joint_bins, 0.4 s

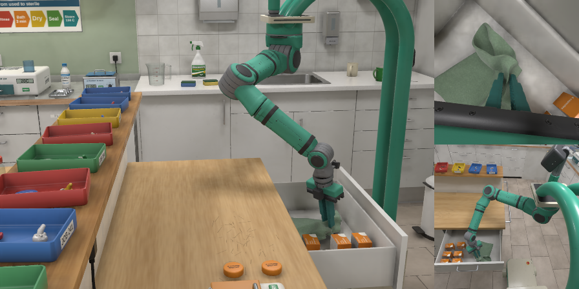R joints -52 89 -127 101 -84 48 -67, -17 489 713, -19 -13 -97, -55 83 0, 15. Camera 502 2066 1507, -7 -95 -29, -100 8 -1

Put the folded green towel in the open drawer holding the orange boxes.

128 127 127 127 127 128 128 21
